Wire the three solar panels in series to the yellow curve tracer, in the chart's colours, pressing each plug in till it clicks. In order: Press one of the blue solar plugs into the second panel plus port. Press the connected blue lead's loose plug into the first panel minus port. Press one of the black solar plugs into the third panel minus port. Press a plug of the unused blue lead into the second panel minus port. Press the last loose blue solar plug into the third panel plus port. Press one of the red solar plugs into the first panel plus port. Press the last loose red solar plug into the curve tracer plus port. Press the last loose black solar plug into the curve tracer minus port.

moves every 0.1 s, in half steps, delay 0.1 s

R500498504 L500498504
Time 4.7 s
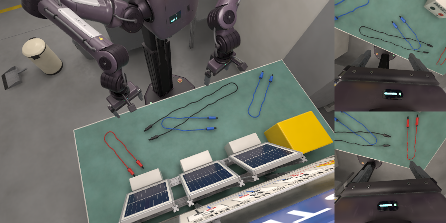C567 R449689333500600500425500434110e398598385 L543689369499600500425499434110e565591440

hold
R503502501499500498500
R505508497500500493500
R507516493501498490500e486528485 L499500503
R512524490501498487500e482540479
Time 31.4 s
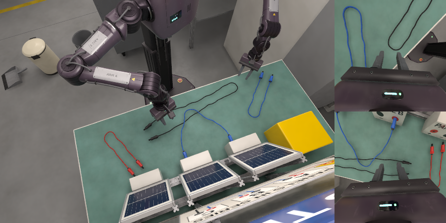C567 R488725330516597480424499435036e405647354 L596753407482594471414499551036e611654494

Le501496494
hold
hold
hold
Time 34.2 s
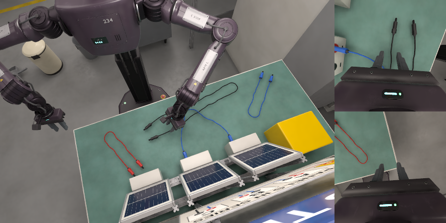C567 R352725321503597475401500486036e298647385 L485753329470594485453499588036e548653398

B499484482
B500494493
hold
hold
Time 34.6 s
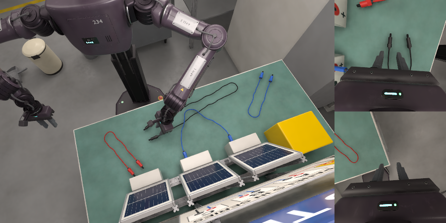C567 R342725324502597474400499490036e288647392 L474753326469594486457499590036e537653389

hold
hold
hold
L492516498
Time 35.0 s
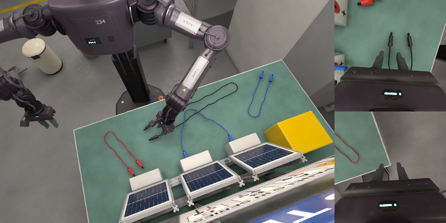C567 R343725324501597475400499490036e288647392 L475753326468594486457499590036e538653389

R501498502 L486540493500502500500
L479562490
L475572487500502500500
L479560490499502498500
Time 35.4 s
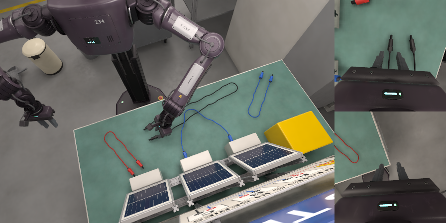C567 R342725324502597475400499490036e288647392 L471764323468594487458499591036e534657385

L487538494
R500498504 L492520498
L497512502500500500500
hold
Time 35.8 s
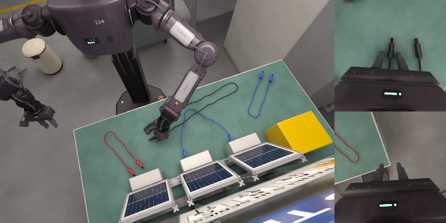C567 R342725324502597475400499490036e288647392 L468772322469594487459499591036e529663380

hold
L503500501500500500464
hold
hold
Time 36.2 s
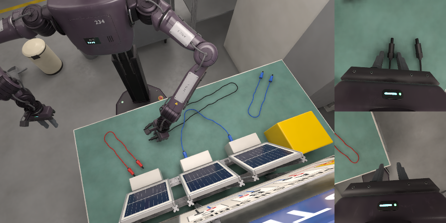C567 R343725324502597475400499490036e288647392 L468772322469594487459499591036e529663380

L499498503
hold
hold
hold
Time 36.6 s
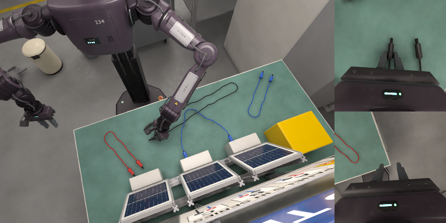C567 R342725324502597475400499490036e288647392 L468772322469594487459499591019e529663380

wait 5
L503498501
hold
hold
hold
L500476500500496500500
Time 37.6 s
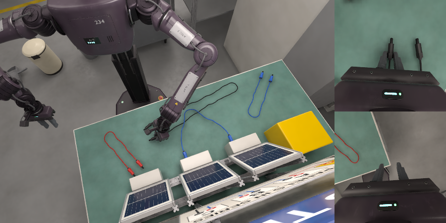C567 R342725324502597475400499490036e288647392 L468772321469594487459499591018e529663380

L496452493500488500500e507478500
L485442481498472501500e505478497
L478446469498458501500
L475460464500450500500
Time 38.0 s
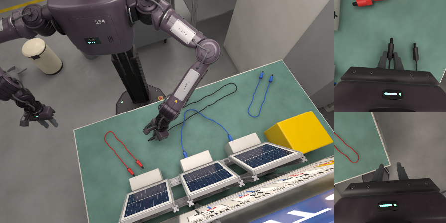C567 R343725324502597475400499490036e288647392 L468766320470594485452499588018e530660380

L472474461500448500500
L472488461500448500500
L475496461500448500500
L476500463498446501500
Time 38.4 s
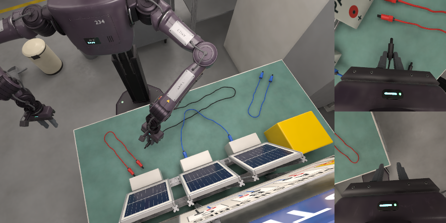C567 R342725324502597475400499490036e288648392 L462758310479594473420499560018e526661376

L476500463498446501500e456516464
L476502463498446501500
L475502461500446500500
L475506461500448500500
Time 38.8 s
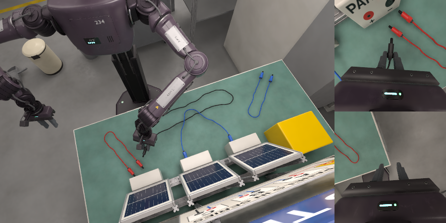C567 R342725324502597475400499490036e288648392 L456758301491594466402499522018e517666369

L475506457499448498500
L475508450499446498500
L473506446498450501500
L479508452498466501500e418504472
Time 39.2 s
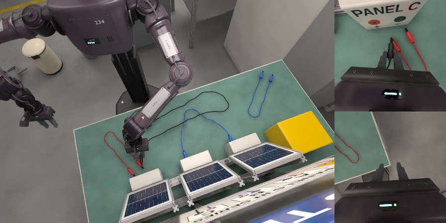C567 R342725324502597475400499490036e288648392 L451760291506594466402499481018e501671361

L486506459498482501500
L494500475
L501500494
L504498502
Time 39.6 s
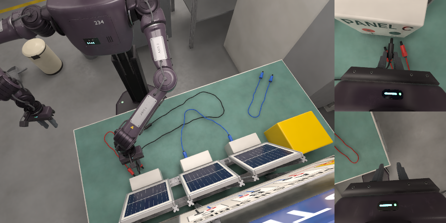C567 R342725324502597475400499490036e288648392 L447762282511594467407499464018e488672356

hold
hold
hold
hold
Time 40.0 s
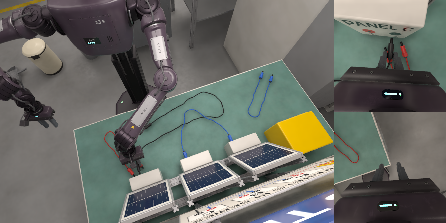C567 R343725324502597475400499490036e288648392 L447762282511594466406499465018e488672356

hold
hold
L502498499
L501498494
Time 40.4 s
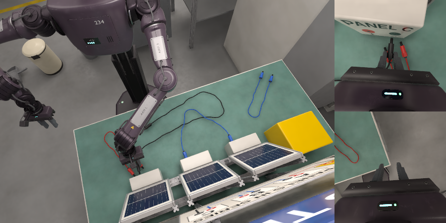C567 R342725324502597475400499490036e288648392 L447762282511594467406499465018e488672356

L500498493
L501498494499498498500
L501498494
L501498494
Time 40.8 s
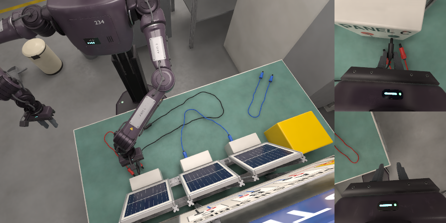C567 R342725324502597475400499490036e288648392 L447762280512593466407499464018e486672356

L503498493
L507498493
L506496491500500500500
L509496487
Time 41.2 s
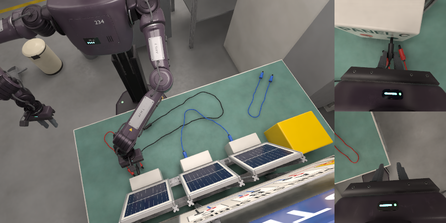C567 R342725324502597474400499490036e288648392 L447762279512594467407499464018e484671355

L510498482
L512498478
L517498478
L515498486
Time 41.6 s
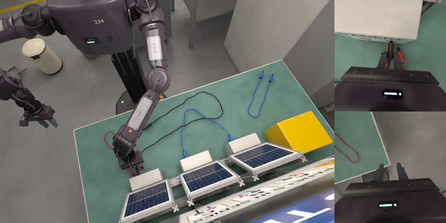C567 R342725324502597475400499490036e288648392 L447762276512594467406499465018e481671355

L514498484
L515498483
L514498484
L517498478
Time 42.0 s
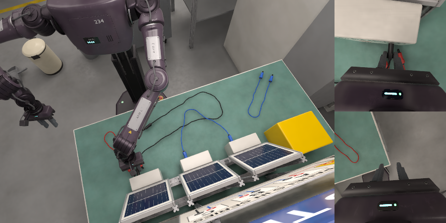C567 R342725325502597474400499490036e288648392 L447762275511594468406499465018e480671355

L519498474
L503500501498500501500
L501500502497500499500
hold
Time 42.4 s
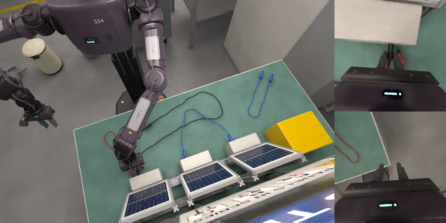C567 R342725324502597475400499490036e288648391 L448762275511594469406499465018e479671355

hold
hold
hold
L502500503
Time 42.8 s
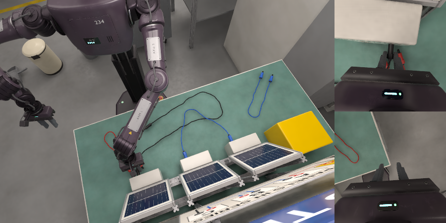C567 R342725324502597475400499490036e288648392 L447762275511594469406500465018e479671354

L502498506
hold
hold
hold
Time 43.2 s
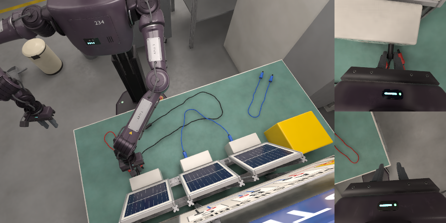C567 R342725324502597475400499490036e288648392 L447762275511594468406500465018e480671355

R522504505500488500500 L502498506500500500518
R548510508498472501500
R572516509497460499500
R586520509497452499500
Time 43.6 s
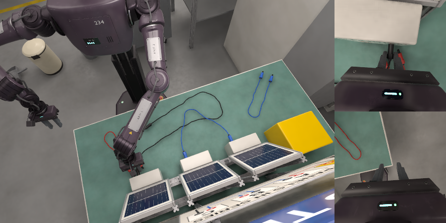C567 R349727325505597474403499476036e289649390 L447762275511594468406500465019e480671355

R590522511497446499500
R592522510499446498500 L500494504
R592524510499446498500 L498480508
R593524512499446498500 L500462514
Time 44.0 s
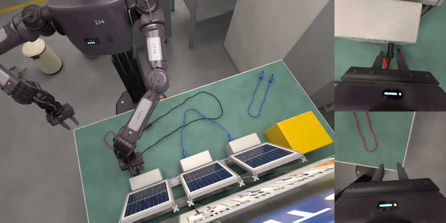C567 R369732327516596478420499440036e293655380 L447761275511594468406500465036e480671355

R591524513499446498500e538524445 L497434525501502502500
R591524513498448497500 L494410532503506501500
R591522513498448497500 L495398534503508501500e532458494
R589522517499446498500 L495396534503510501500
